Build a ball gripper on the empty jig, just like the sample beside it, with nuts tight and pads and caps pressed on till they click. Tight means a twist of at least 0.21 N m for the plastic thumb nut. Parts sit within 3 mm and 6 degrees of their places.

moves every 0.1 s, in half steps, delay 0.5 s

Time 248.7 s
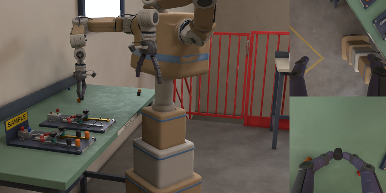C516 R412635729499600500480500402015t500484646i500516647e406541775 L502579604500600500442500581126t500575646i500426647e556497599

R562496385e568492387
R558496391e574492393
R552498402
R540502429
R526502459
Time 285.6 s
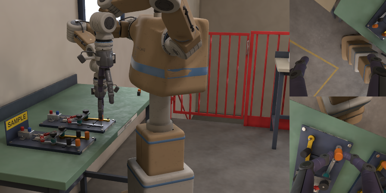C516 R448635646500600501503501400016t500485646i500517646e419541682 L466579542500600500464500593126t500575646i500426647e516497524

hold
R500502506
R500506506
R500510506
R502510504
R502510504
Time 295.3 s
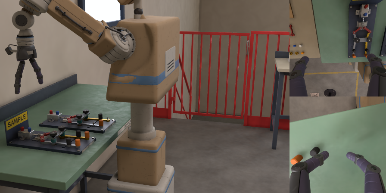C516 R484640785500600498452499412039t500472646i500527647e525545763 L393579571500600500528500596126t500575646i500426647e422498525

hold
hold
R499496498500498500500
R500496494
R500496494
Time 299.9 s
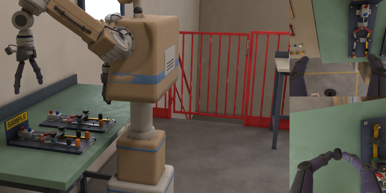C516 R450630691500600501456501410016t500483646i500515646e453535737 L393579570500600500528500596126t500575646i500426647e422497525

R475520400499498503500
R482520425
R490516454
R496510480
hold
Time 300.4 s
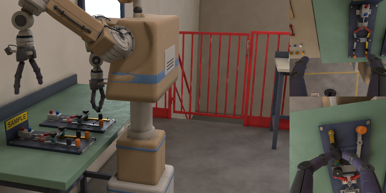C516 R441631659501600501457501410016t500483646i500515646e439537706 L393579570500600500528500596126t500575646i500426647e422497525

hold
hold
hold
hold
R502498504
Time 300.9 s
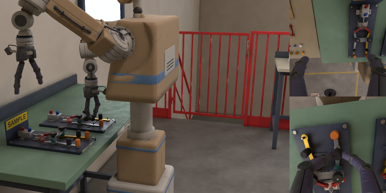C516 R438635648500600500458500409016t500483646i500515646e437541695 L393579570500600500528500596126t500575646i500426647e422497525

R502498506
hold
R503498503
hold
hold
R504500500
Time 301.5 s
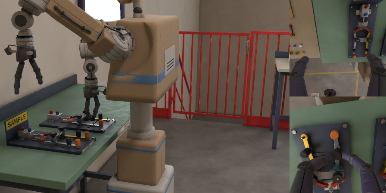C516 R437635648499600500458500409016t500483646i500515646e437541695 L393579570500600500528500596126t500575646i500426647e422497525

R506502500
R508506499
R507508501
R503510503
R501510502
R503510501
R504510500
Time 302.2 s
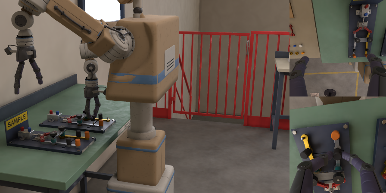C516 R438636648499600500458500409016t500483646i500515646e437542695 L393579570500600500528500596126t500575646i500426647e422497525

R503510501i500493498
hold
hold
R503498503
hold
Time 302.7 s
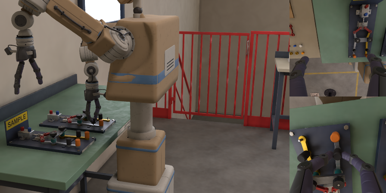C516 R438639648500600500458500409016t500483646i500515646e437544695 L393579570500600500528500596126t500575646i500426647e422497525

hold
R503498501t500506498i500491497
R502502499t500513495i500481492
R502508499t500522489i500469483
R502510499t500526487i500464479
R502510499t500525487
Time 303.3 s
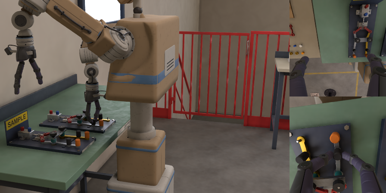C516 R438640648499600500458500409016t500483646i500515647e437545695 L393579570500600500528500596126t500575646i500426647e422497525

hold
R503510501
hold
R504512500
hold
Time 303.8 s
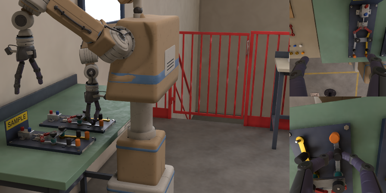C516 R438641648499600500458500409013t500484645i500514646e437545694 L393579570500600500528500596126t500575646i500426647e422497525

hold
R503500501t500516493i500475488
Rt500504499i500493498
R503498501t500499500i500501500
R503496501t500497500i500503500
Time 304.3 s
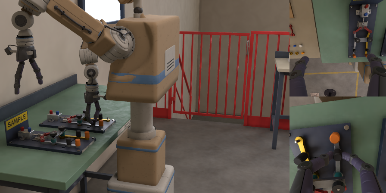C516 R438641648499600500458500409013t500485644i500514645e437546694 L393579570500600500528500596126t500575646i500426647e422497525

R503494501t500494500i500508500
R504492500t500489500i500512500
R504484500t500491501
R503474503t500495501i500506501
R505462517
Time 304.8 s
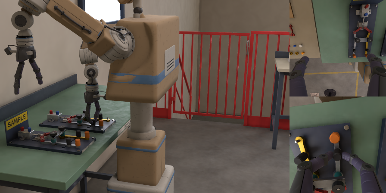C516 R438641648499600500458500409017t500483645i500516646e437545695 L393579570500600500528500596126t500575646i500426647e422497525

R512458534e502454532
R523470566e507452558
R531486595501498497500e515470583
R539496618e527488610
R541498630e540490622
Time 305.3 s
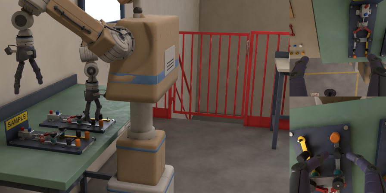C516 R438637648499600500458500409039t500472646i500527646e437542696 L393579570500600500528500596126t500575646i500426647e422497525

R543500629e555502627
R543498629499498498500
R543498629
R543498634502498499500
R542500632
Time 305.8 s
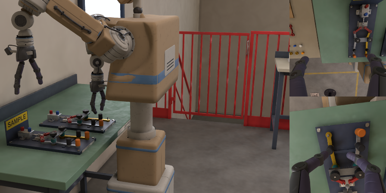C516 R445632670500600500458500409039t500472646i500528647e443535719 L393579570500600500528500596126t500575646i500426647e422497525

R541500630
R542502632502498499500e649502576
R543504629
R542506632
R544508631
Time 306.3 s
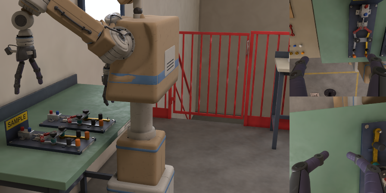C516 R455632703500600499460499408039t500472646i500528647e469536751 L393579570500600500528500596126t500575646i500426647e422497525

R541508630502498499500
R541508628
R541508628
R540506633503498501500
R540506633
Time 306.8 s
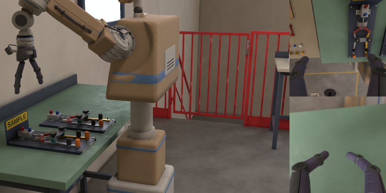C516 R466634737501600499461499408039t500472646i500528647e507539764 L393579570500600500528500596126t500575646i500426647e422497525

R540506633
R539506629
R540506631504498500500
R537506623
R530504609504498498500
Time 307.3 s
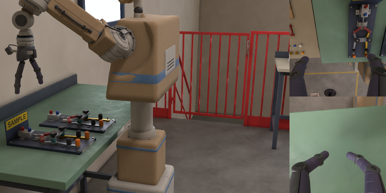C516 R475636766501600498462499408039t500472646i500528647e522542763 L393579571500600500528500596126t500575646i500426647e422497525

R521502582
R510500550e436530497
R504500524
hold
hold
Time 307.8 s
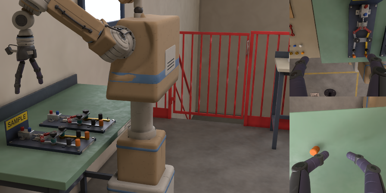C516 R487639803500600498463498407039t500472646i500527647e512544764 L393579571500600500528500596126t500575646i500426647e422497525

hold
hold
hold
R498494496
R499494492
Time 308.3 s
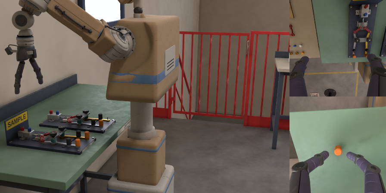C516 R490640812501600499463500407039t500472646i500527647e504548764 L393579571500600500528500596126t500575646i500426647e422497525

R499494492
hold
hold
hold
R503512497501500502500t500505500i500494500
R505526496
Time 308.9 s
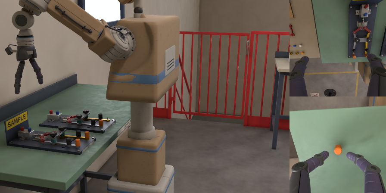C516 R489640812501600500463500407039t500472646i500527647e504547764 L393579571500600500528500596126t500575646i500426647e422497525

R505530496t500505500i500494500
R503522497t500505500i500494500
Rt500505500i500494500
R501500497t500505500i500494500
Rt500505500i500494500
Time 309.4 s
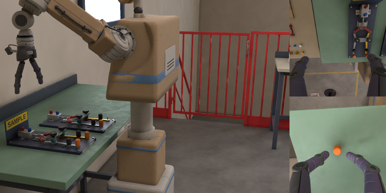C516 R489642812500600500463500407034t500474646i500525647e504548764 L393579571500600500528500596126t500575646i500426647e422497525

Rt500505500i500494500
Rt500502499i500496498
Rt500505497i500492496
Ri500491496
Rt500507498i500491497
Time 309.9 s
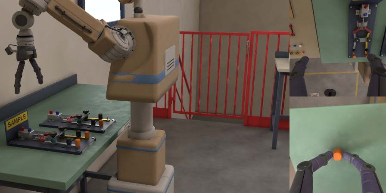C516 R489646812500600500463500407017t500483646i500516647e504551763 L393579571500600500528500596126t500575646i500426647e422497525

hold
hold
R503494497t500506498
hold
hold
R501496497
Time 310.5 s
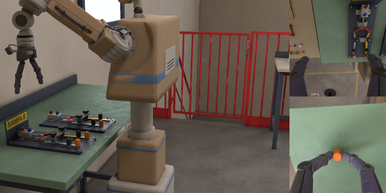C516 R489646812500600500463500407015t500483646i500515646e504551763 L393579571500600500528500596126t500575646i500426647e422497525

hold
hold
R499474492
R495454483
R480440458
R464440430
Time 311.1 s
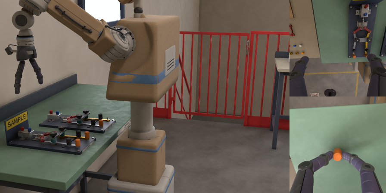C516 R489646812500600500463500407015t500484646i500515647e504551763 L393579571500600500528500596126t500575646i500426647e422497525

R449458404
R443482385
R441496375
R442498372
R445498369498502501500
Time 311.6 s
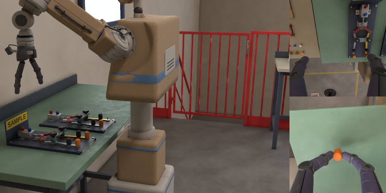C516 R486638807500600500463500407015t500484646i500515647e514544764 L393579571500600500528500596126t500575646i500426647e422497525

R450498365
R455498363e450496504
R460498363e434494504
R462498362e421496498
R468500362497502499500e408500493
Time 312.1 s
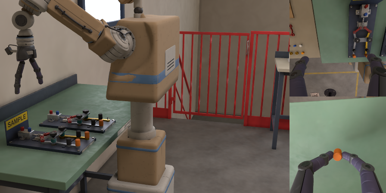C516 R473634781500600501464501407015t500484646i500515647e519543764 L393579571500600500528500596126t500575646i500426647e422497525

R474498359
R477498358
R479500357e367498456
R484500357e359492438
R489498359497502499500e360492415
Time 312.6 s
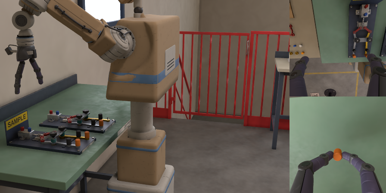C516 R461634748500600502463501407015t500484646i500515647e506542764 L393579571500600500528500596126t500575646i500426647e422497525

R494498357e363490395
R498498360e378496380
R501498363e396500366
R506496370498502501500e416490362
R509498386e439490376
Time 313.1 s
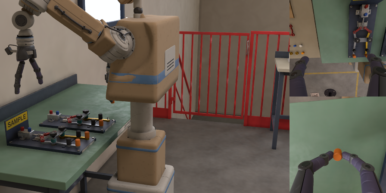C516 R454635710500600501462501408015t500484646i500515647e467541750 L393579570500600500528500596126t500575646i500426647e422497525

R508502414e465498406
R507504445
R505500476
R503498492
hold
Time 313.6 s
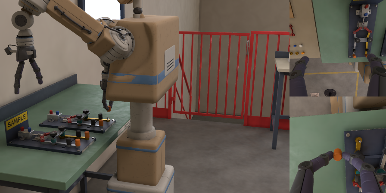C516 R453634675500600501461501408015t500484646i500515647e442539716 L393579570500600500528500596126t500575646i500426647e422497525

R503498501
hold
hold
R503498503
R502500506
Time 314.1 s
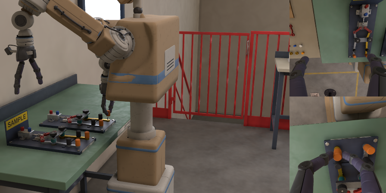C516 R454635665500600501460501408015t500484646i500515647e439540708 L393579570500600500528500596126t500575646i500426647e422497525

R502500506
hold
hold
hold
R503500501
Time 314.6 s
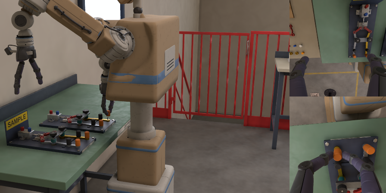C516 R454635665500600500461500408015t500484646i500515647e439540709 L393579570500600500528500596126t500575646i500426647e422497525

R501504502
R501506502
R503508501
R503510503
R503510503
R503510501
R504510500
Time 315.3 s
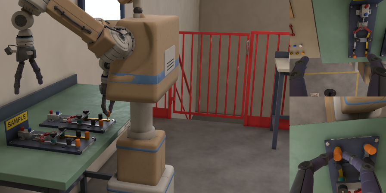C516 R454636666500600500461500408015t500484646i500515647e439541709 L393579570500600500528500596126t500575646i500426647e422497525

R504508500
hold
R503500501
hold
hold
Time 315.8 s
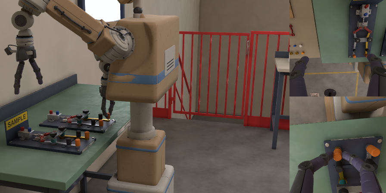C516 R454639666500600500461500408015t500484646i500515647e439544709 L393579570500600500528500596126t500575646i500426647e422497525

R503500501t500510496i500484494
R503506501t500519491i500472486
R503510503t500526486i500462477
R503512503
R503512503t500525487i500463478
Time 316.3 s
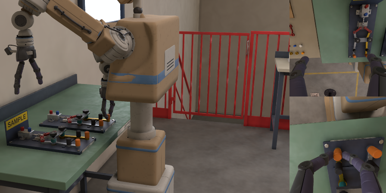C516 R454640666500600500461500408015t500484646i500516647e439544709 L393579570500600500528500596126t500575646i500426647e422497525

Ri500463479
Rt500524488
R503510503
hold
hold
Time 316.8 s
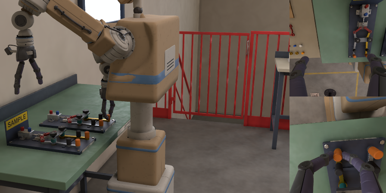C516 R454641666500600500461500408013t500485645i500515646e440545709 L393579570500600500528500596126t500575646i500426647e422497525

R503500501t500521490i500467482
Rt500509497i500485495
R503500503t500499500i500501500
R503498503t500498500i500503500
R503496503t500496500i500504500
R503494501t500488500i500511500
R503488501t500488501i500512500
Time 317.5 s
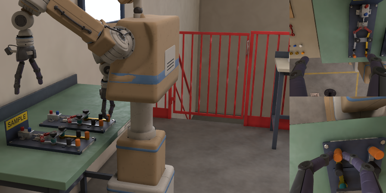C516 R454641666500600500460500408013t500485645i500515646e440546709 L393579570500600500528500596126t500575646i500426647e422497525

R503476501t500492501i500508500
R503450501
R504424498
R503410501
R503410501e513408510
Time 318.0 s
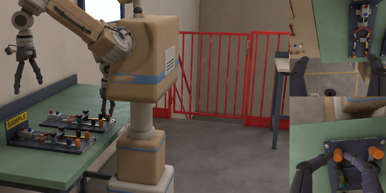C516 R454641666500600500460500408024t500480645i500520646e440545709 L393579570500600500528500596126t500575646i500426647e422497525

R503426501e517408504
R504446500e516434502
R503468501e510466504
hold
hold
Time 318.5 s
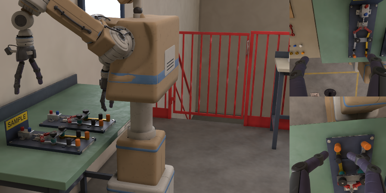C516 R454625666500600500461500408040t500472646i500528646e441528710 L393579570500600500528500596126t500575646i500426647e422497525

hold
hold
R504498500
hold
hold
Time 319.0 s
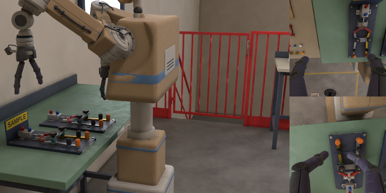C516 R454616666500600500461500408040t500472646i500528646e443519710 L393579570500600500528500596126t500575646i500426647e422497525

hold
hold
hold
hold
hold
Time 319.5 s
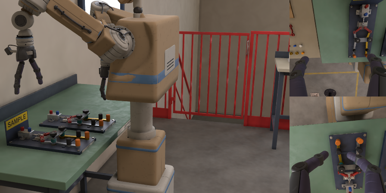C516 R454616666500600500461500408040t500472646i500528646e443519710 L393579570500600500528500596126t500575646i500426647e422497525

hold
hold
hold
hold
hold
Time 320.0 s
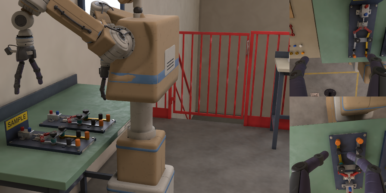C516 R454616666500600500461500408040t500472646i500528646e443519710 L393579570500600500528500596126t500575646i500426647e422497525

done
